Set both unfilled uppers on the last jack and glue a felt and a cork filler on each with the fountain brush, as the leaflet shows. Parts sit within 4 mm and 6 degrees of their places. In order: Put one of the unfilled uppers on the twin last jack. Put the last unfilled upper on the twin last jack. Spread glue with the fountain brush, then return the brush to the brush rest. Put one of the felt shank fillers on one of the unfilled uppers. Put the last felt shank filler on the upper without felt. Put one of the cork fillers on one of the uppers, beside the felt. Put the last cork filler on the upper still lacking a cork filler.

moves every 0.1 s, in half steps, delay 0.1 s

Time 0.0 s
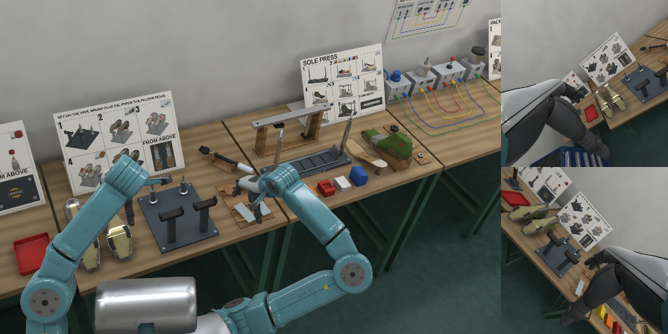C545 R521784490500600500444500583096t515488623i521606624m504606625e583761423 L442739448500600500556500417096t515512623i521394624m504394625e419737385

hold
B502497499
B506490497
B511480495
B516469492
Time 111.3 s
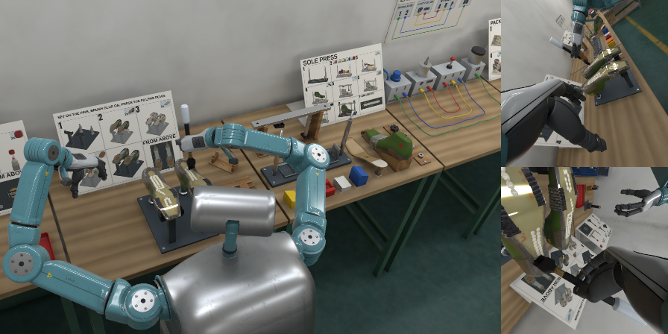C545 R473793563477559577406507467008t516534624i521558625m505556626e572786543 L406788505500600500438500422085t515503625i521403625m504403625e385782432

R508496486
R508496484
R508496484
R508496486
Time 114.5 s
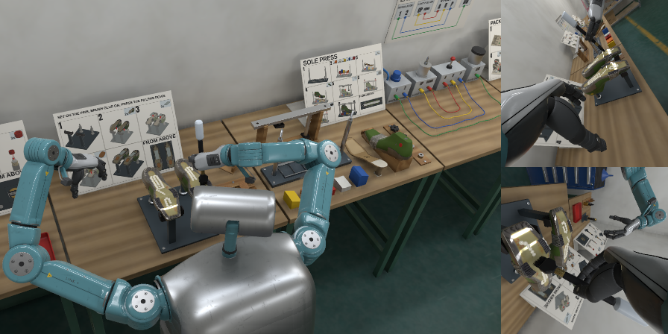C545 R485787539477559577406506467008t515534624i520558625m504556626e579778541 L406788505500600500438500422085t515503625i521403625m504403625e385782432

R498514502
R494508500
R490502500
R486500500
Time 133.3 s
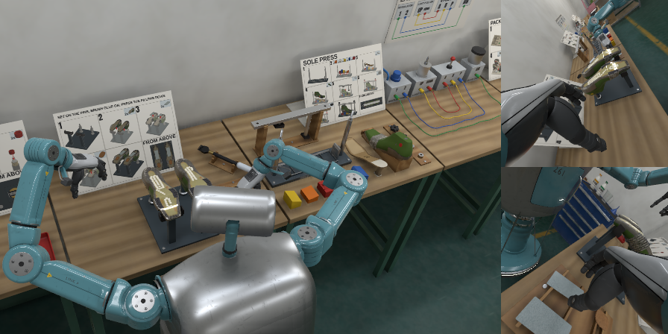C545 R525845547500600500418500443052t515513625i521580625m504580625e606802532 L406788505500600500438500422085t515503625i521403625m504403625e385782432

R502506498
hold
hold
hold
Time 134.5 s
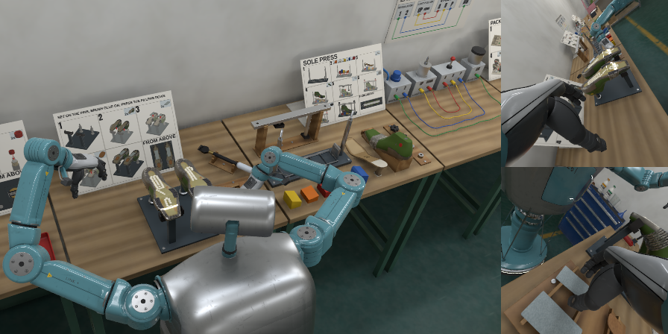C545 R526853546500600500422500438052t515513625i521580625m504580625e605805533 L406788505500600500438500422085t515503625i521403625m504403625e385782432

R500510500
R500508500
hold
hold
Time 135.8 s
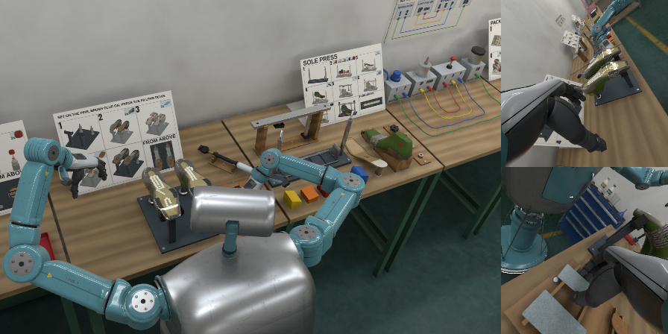C545 R526855546500600500421500438034t516521625i521570626m504570625e605806533 L406788505500600500438500422085t515503625i521403625m504403625e385782432

Rt500504499i500498499m500500499
Rt500509498i500496499m500500499
Rt501511498
Ri500495499m500497499
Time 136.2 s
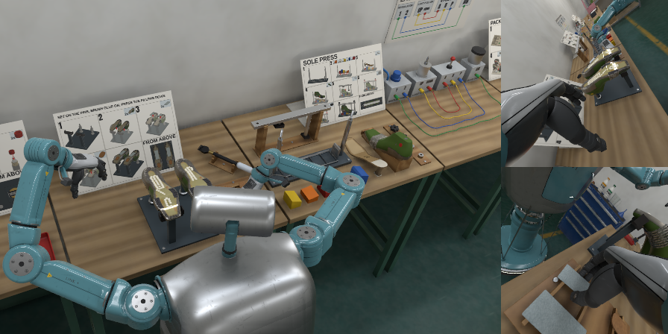C545 R526855546500600500421500438032t515522624i521570625m504570625e605806533 L406788505500600500438500422085t515503625i521403625m504403625e385782432

Rt501508499i500494499
R500496500
R500490502
R498482502
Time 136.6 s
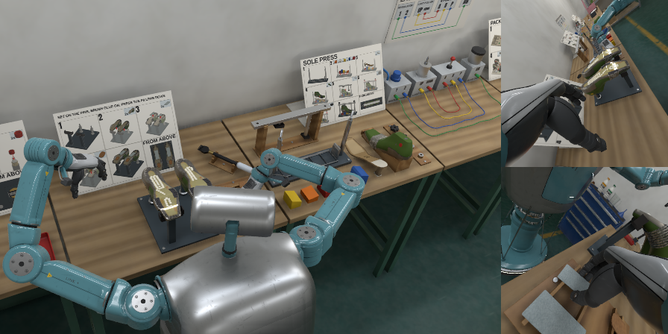C545 R526855546500600500421500438032t516523625i521569626m504570625e605805533 L406788505500600500438500422085t515503625i521403625m504403625e385782432

R498474500
R500464500
R498454500
R496444502
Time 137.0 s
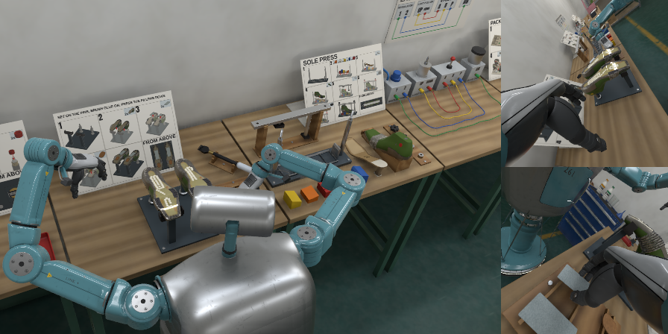C545 R525848547500600500421500438032t516523625i521569626m504570625e605804533 L406788505500600500438500422085t515503625i521403625m504403625e385782432

R494436504498500498500
R494432506498502498500e486472508
R494432508498504498500
R490434508496504498500
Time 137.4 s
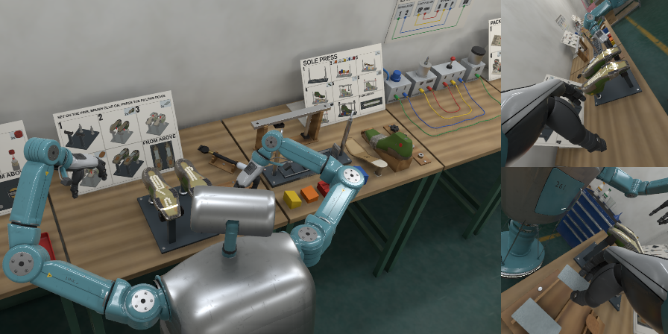C545 R524834548501600499421500439032t516523625i521569626m504570625e603800534 L406788505500600500438500422085t515503625i521403625m504403625e385782432

R486436508496502498500
R482436508496502498500
R476438508496504498500
R470440505496504498500
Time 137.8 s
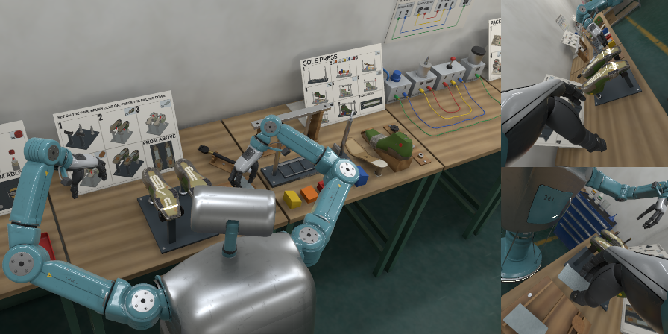C545 R521820549502600496419500441032t516523625i521569626m504570625e598795537 L406788505500600500438500422085t515503625i521403625m504403625e385782432

R466440503498504498500e458466515
R460446503498504496500
R452454503496504496500
R444466503496504498500
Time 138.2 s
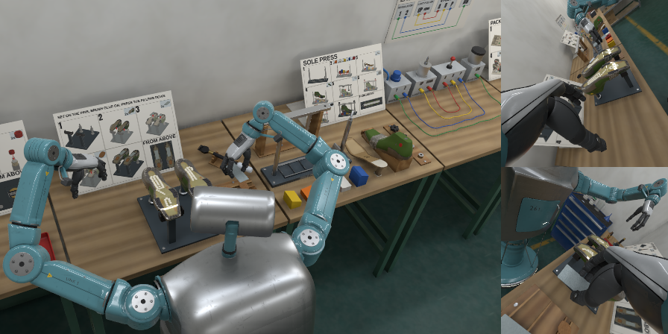C545 R513808550504600493418500443032t516523625i521569626m504570625e588788540 L406788505500600500438500422085t515503625i521403625m504403625e385782432

R438480499496504498500
R434490497496504498500
R432494495496504498500e440484505
R432494493496504498500
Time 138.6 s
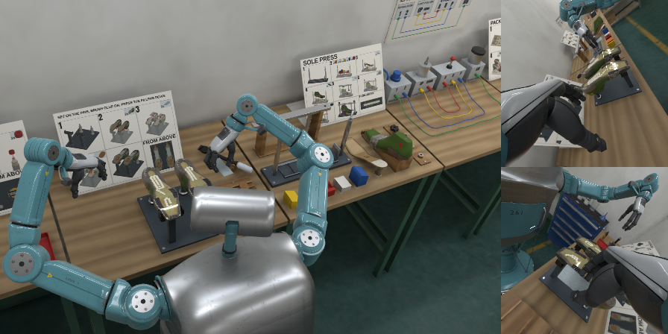C545 R500804550506599490416500446032t516523625i521569626m504570625e575785543 L406788505500600500438500422085t515503625i521403625m504403625e385782432

R434494491496504498500
R434496491496504498500
R432498489496506498500
R432498487496504498500
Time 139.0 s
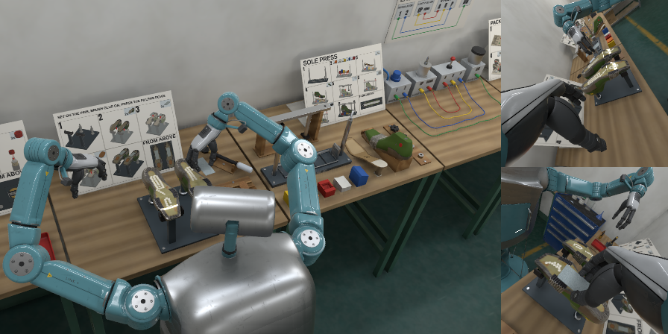C545 R485803548508599486415499448032t516523625i521569626m504570625e561782543 L406788505500600500438500422085t515503625i521403625m504403625e385782432

R430498487498504498500e434486485
R430500487498504498500
R432504485496504498500
R434512485496504498500
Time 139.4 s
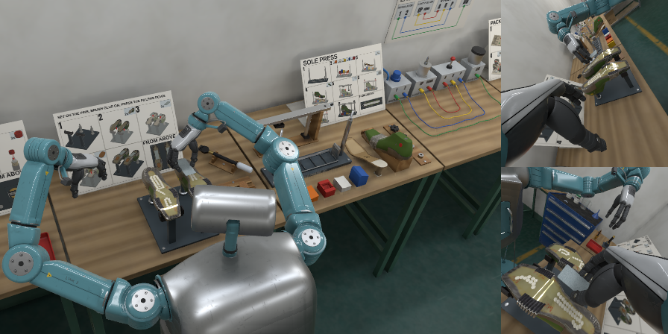C545 R470802545509598483413500451032t516523625i521569626m504570625e547780540 L406788505500600500438500422085t515503625i521403625m504403625e385781431

R434514485496504498500
R440518483498504498500
R448520483
R458520487500502500500
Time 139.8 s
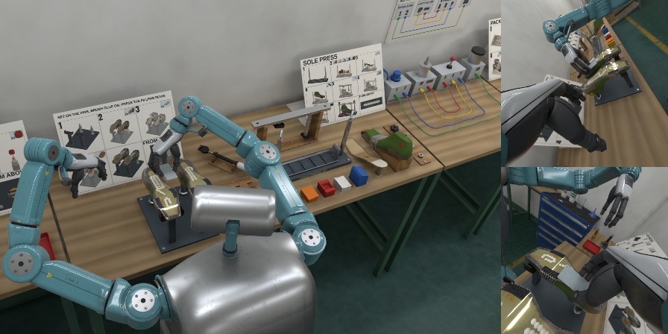C545 R456806542511597480412500453032t516523625i521569626m504570625e532780535 L406788505500600500438500422085t515503625i521403625m504403625e385781431

R470522491
R478520494
R486516496
R492510498
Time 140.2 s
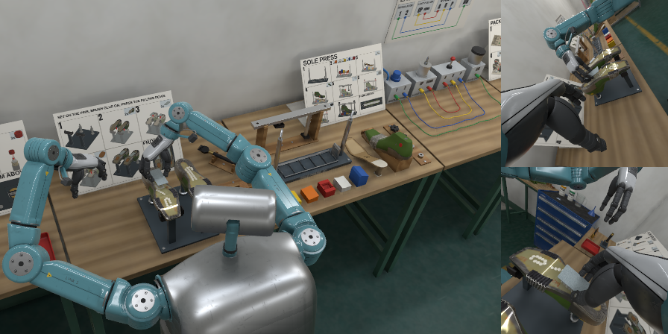C545 R450810540511597480411500454032t516523625i521569626m504570625e525782532 L406788505500600500438500422085t515503625i521403625m504403625e385781431

hold
hold
hold
R500506500
R498512500
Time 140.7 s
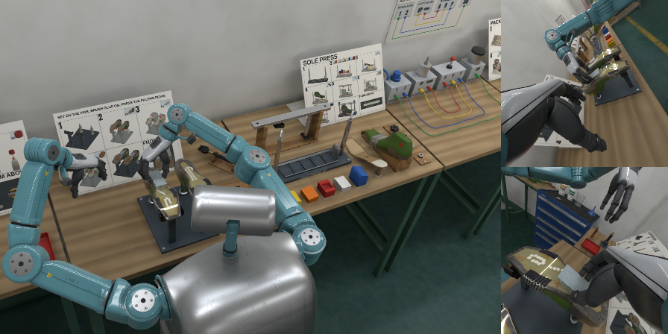C545 R449811540510597480411500454032t516523625i521569626m504570625e525783532 L406788505500600500438500422085t515503625i521403625m504403625e385781431

R498514500498500498500
R498512500
R498510500
R500510500
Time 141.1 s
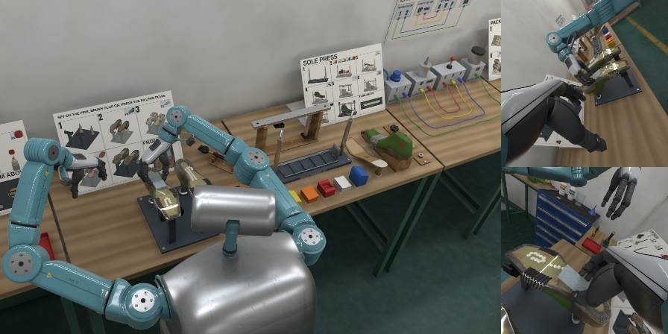C545 R449814540511597479411500454032t516523625i521569626m504570625e524784532 L406788505500600500438500422085t515503625i521403625m504403625e385781431

R500508500
R500506502498500498500
hold
Rm500498500
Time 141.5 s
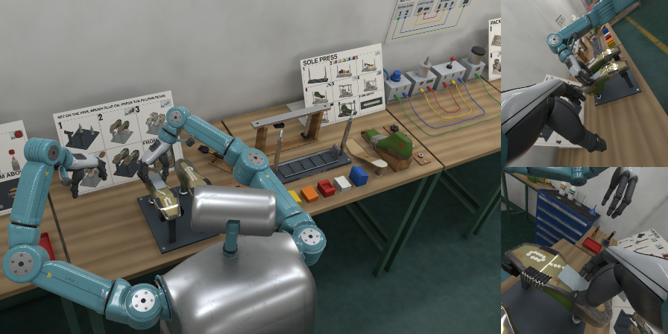C545 R449815540512597478411500454032t516523625i521569626m504570625e523785531 L406788505500600500438500422085t515503625i521403625m504403625e385781431

R500506500
hold
hold
R502508502
R504508502500500500500
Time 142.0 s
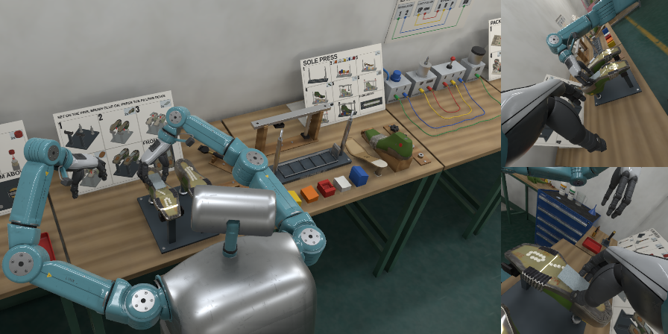C545 R449815540512597478411501454032t516523625i521569626m504570625e523785531 L406788505500600500438500422085t515503625i521403625m504403625e385781431

hold
hold
hold
hold
hold
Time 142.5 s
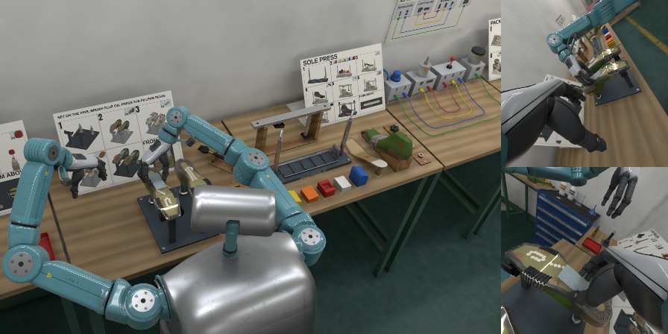C545 R449815540512597478411500454032t516523625i521570626m504570625e524785532 L406788505500600500438500422085t515503625i521403625m504403625e385781431

hold
hold
hold
R502506502
hold
R502504502
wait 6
Rt500504499i499497499m500499500
Rt500501500i500499500m500499500
Rt500499500i500501500m500501500
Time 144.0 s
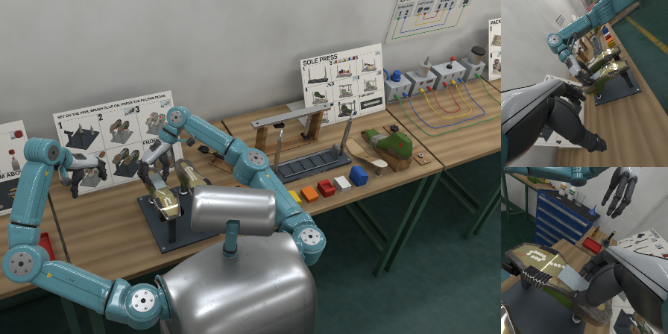C545 R449815540512597478411500454033t516522625i521570625m504570625e524785532 L406788505500600500438500422085t515503625i521403625m504403625e385781431

Rt500499500i500502500m500502500
Rt500498500i500503500m500503500
Rt500497500i500503500m500504501
Rt500495500i500506500m500508501
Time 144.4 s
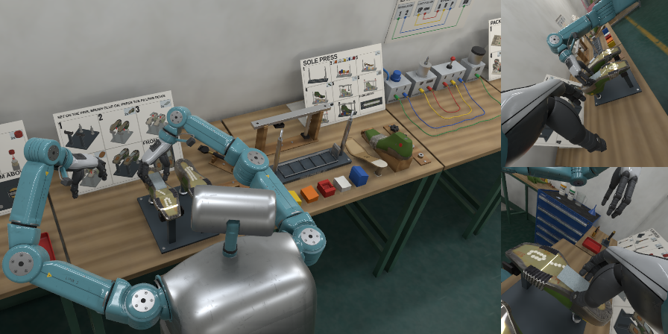C545 R449815540512597478411500454037t516520625i521572626m504571624e524785532 L406788505500600500438500422085t515503625i521403625m504403625e385781431

Rm500509501
Rt500498500i500503500m500510501
Rm500501501
Rm500498500
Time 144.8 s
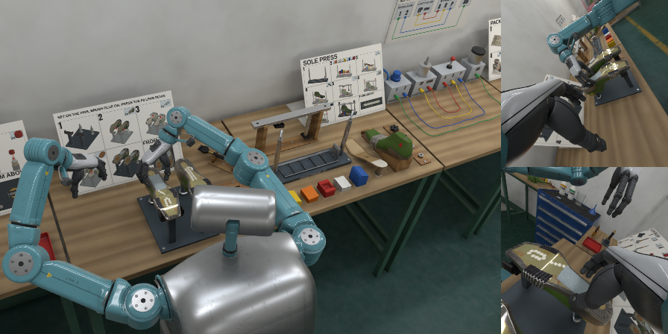C545 R449815540512597478411500454048t515516625i521577626m504581625e524785532 L406788505500600500438500422085t515503625i521403625m504403625e385781431

Rm500497500
hold
Rm500499500
hold
R500498500
R500492502
R500486504
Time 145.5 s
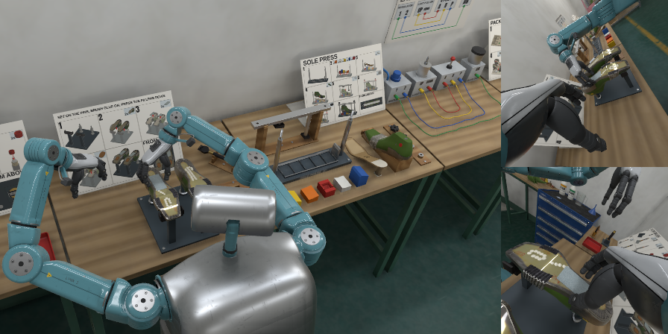C545 R450815540512597478411501454046t515516625i521577626m504577625e524785532 L406788505500600500438500422085t515503625i521403625m504403625e385781431

R498484504
R498488502
hold
hold
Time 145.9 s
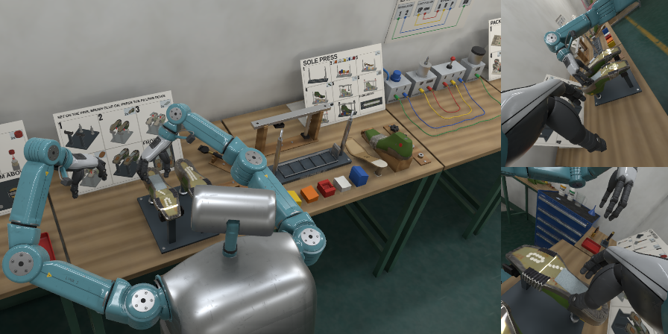C545 R449812541512597478411500454046t515516625i521577626m504577625e522783530 L406788505500600500438500422085t515503625i521403625m504403625e385781431

R500500500
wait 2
Rt500505500i500494500m500495500
hold
Rt500506500i500494500m500495500
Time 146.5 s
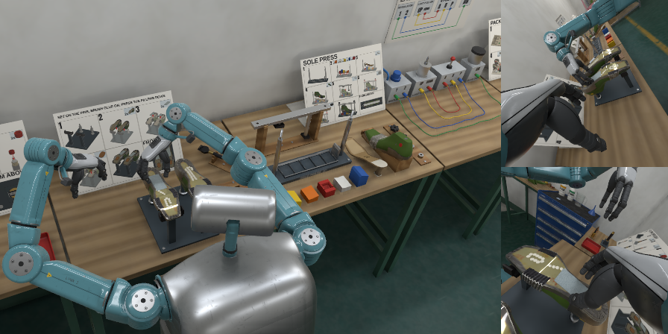C545 R449812541512597478411501454041t515518625i521574626m504575625e522783530 L406788505500600500438500422085t515503625i521403625m504403625e385781431

Rt500505500i500494500m500495500
Rt500505500i500494500m500495500
Rt500505500i500494500m500495500
Rt500506500i500494500m500495500
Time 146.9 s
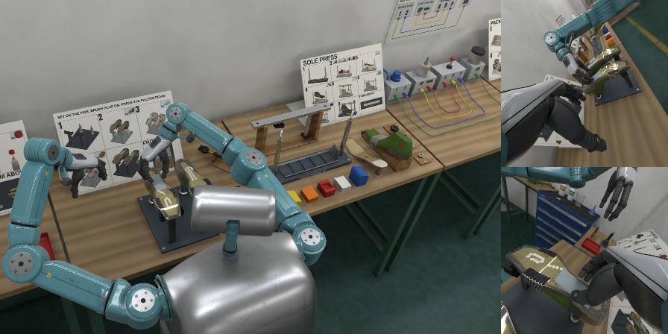C545 R449812541512597478411501454028t516524625i521567626m504568625e522783530 L406788505500600500438500422085t515503625i521403625m504403625e385781431

Rt499506500i500494500m500495500
Rt499506500i500493500m500495500
Rt500506500i500493500m500494500
Rt500506500i500493500m500494500
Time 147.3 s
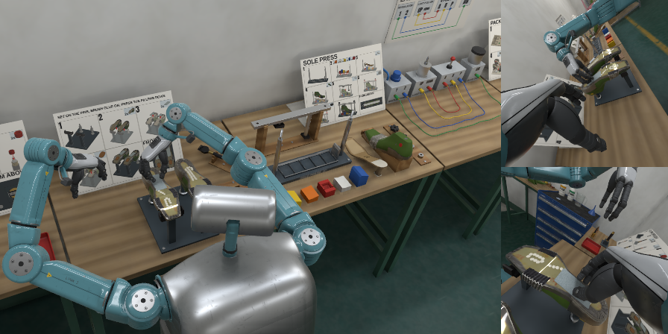C545 R449812541512597478411501454014t515532625i521559626m504562626e522783530 L406788505500600500438500422085t515503625i521403625m504403625e385781431

Rt500506500i500493500m500494500
Rt500506499m500494499
Rt500507500i500496499m500494500
Rt500502499i500497499m500499500
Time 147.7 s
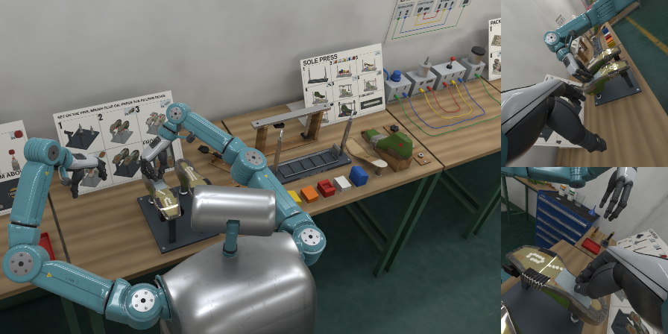C545 R449812541512597478411501454000t515539625i521552626m504554625e522783530 L406788505500600500438500422085t515503625i521403625m504403625e385781431

R500502500t501508497i499494498m500498499
R500504500t502517493i499488495m500495497
R500506500t503525489i498483492m500492496
R500506498t503524489i498483492
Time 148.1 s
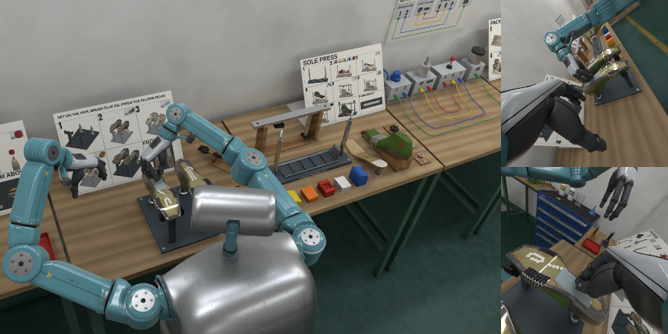C545 R449812541512597478411501454000t514543623i522550625m504550624e522783530 L406788505500600500438500422085t515503625i521403625m504403625e385781431

R502508498i497484492m501495497
R502508498
R500508498
R500506498
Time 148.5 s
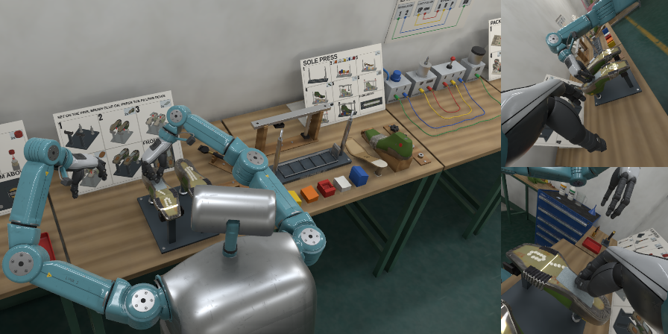C545 R450814540512597478411501454000t514545623i522549625m504550624e523785531 L406788505500600500438500422085t515503625i521403625m504403625e385781431

R500506498
R500510498e506498504
R500512496
R502514496
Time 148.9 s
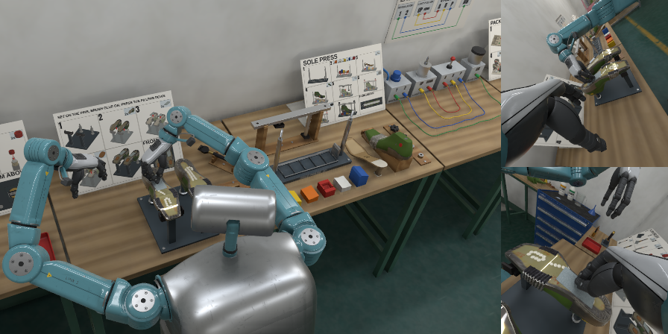C545 R449814540511597478411500454000t513545623i522549625m505550624e524784532 L406788505500600500438500422085t515503625i521403625m504403625e385781431

R502516496
hold
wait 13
R500506500
R498496504
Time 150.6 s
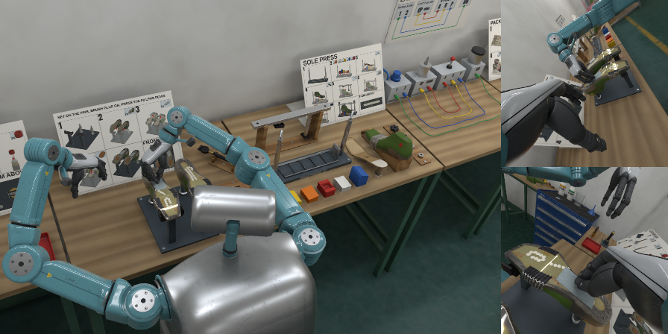C545 R449814540511597478411500454000t513545623i522548625m505550624e525784532 L406788505500600500438500422085t515503625i521403625m504403625e385781431

R498482504
R498470504
R500478502
R500492500
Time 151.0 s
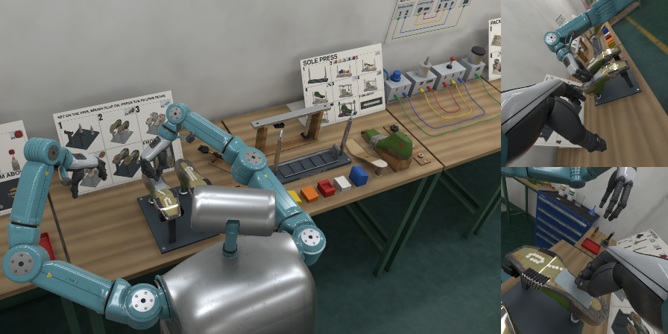C545 R449811541512597478411500454000t513546623i522549625m505550624e521782529 L406788505500600500438500422085t515503625i521403625m504403625e385781431

hold
hold
R516486504i497485493
R534472507502500502500t503508496i498495497m500503500
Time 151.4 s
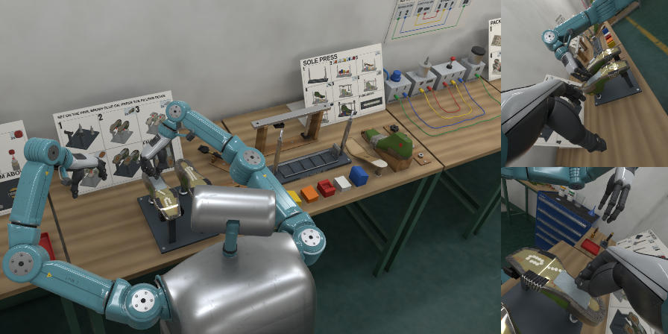C545 R449810541512597478411501454000t513546623i522549625m505550624e521781529 L406788505500600500438500422085t515503625i521403625m504403625e385781431

R550472515t502486501i499515501m499518502
R560478517502498502500t502472502i500527500m500523502
R568484517504498502500t502474503i500525500m500524501
R576486515504498502500t500479501i500518500e585496532
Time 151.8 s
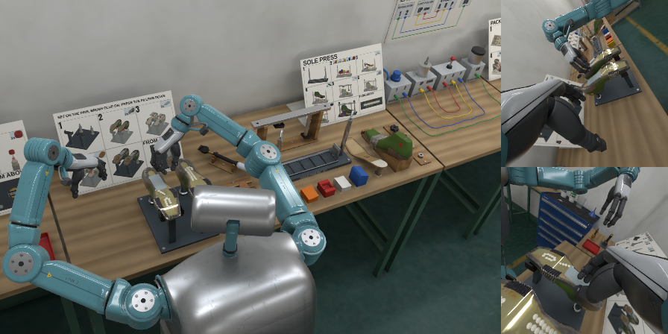C545 R461804544511598481412500453026t515528624i522568626m504570626e532780535 L406788505500600500438500422085t515503625i521403625m504403625e385781431

R582490514504498502500
R582494512
R580502512502498502500
R580504512504498502500
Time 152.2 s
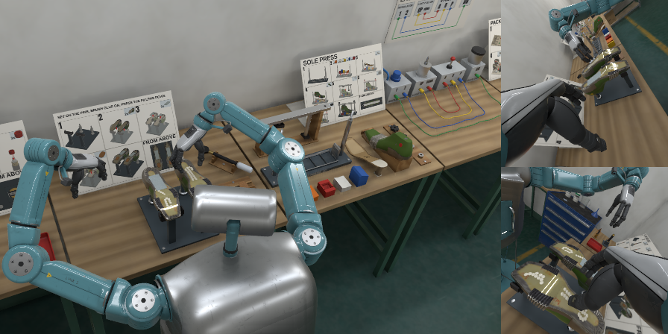C545 R478802547509598484412500452052t515514625i521580626m504580625e551781541 L406788505500600500438500422085t515503625i521403625m504403625e385781431

R580504510504498502500e580508506
R580506508504498502500
R580508510504498502500
R580510510504498502500
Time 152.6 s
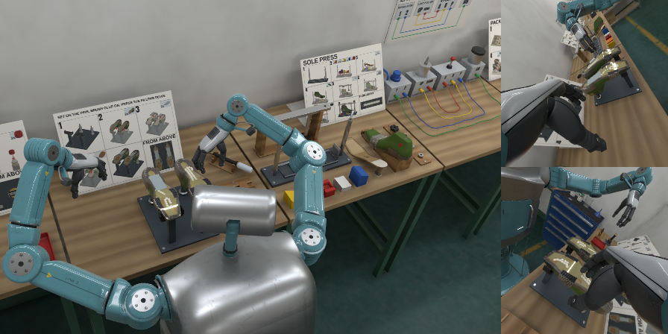C545 R495804549507599488413500451052t515513625i521580626m504580625e569783543 L406788505500600500438500422085t515503625i521403625m504403625e385781431

R582512510504498502500
R580514510506498504500e574512485
R574524511506498504500
R570536509504498502500
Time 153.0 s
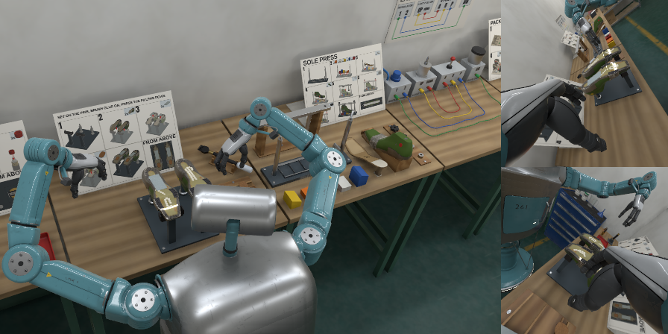C545 R513806551504600493413500450052t515513625i521580626m504580625e585787541 L406788505500600500438500422085t515503625i521403625m504403625e385781431

R564548509504498502500
R560554509504498502500
R554560507504498502500
R548564507504498502500
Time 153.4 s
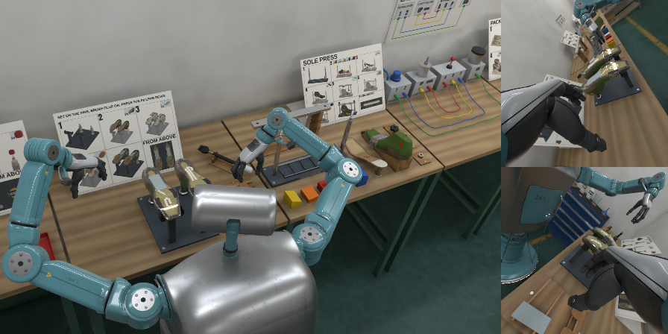C545 R527817553502600496414500449052t515513625i521580626m504580625e599792536 L406788505500600500438500422085t515503625i521403625m504403625e385781431

R544568509504498502500
R540570511504498502500
R534570509
R528570507502500500500
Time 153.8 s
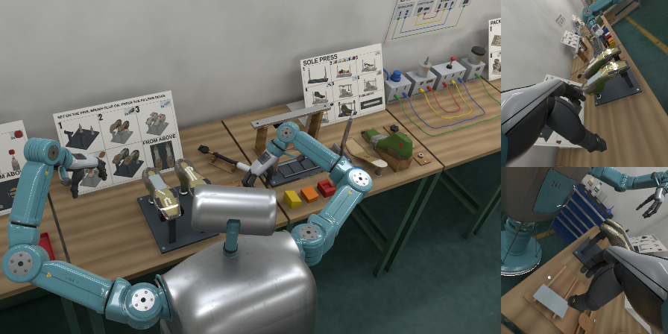C545 R536832555501600499415500448052t515513625i521580626m504580625e608798530 L406788505500600500438500422085t515503625i521403625m504403625e385781431

R518568506502500500500
R510564504e512508492
R504556500
R502546500
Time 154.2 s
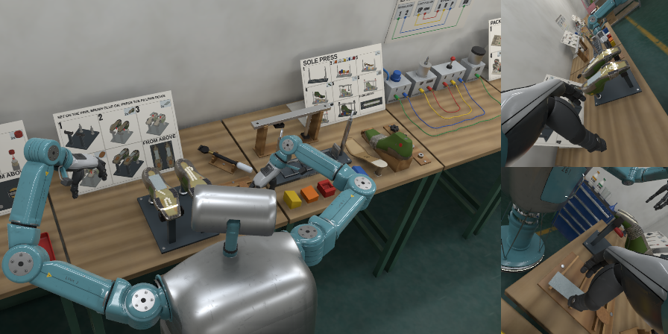C545 R539846556501600500415500448052t515513625i521580626m504580625e612801527 L406788505500600500438500422085t515503625i521403625m504403625e385781431

R502536500
R502528500
R500520500
R500514500
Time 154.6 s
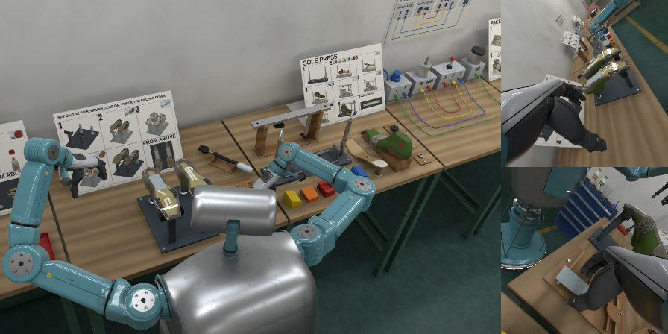C545 R540854556501600500415500448052t515513625i521580626m504580625e612803527 L406788505500600500438500422085t515503625i521403625m504403625e385781431

hold
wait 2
Rt500506500i500494500m500495500
hold
Rt500506500i500494500m500495500
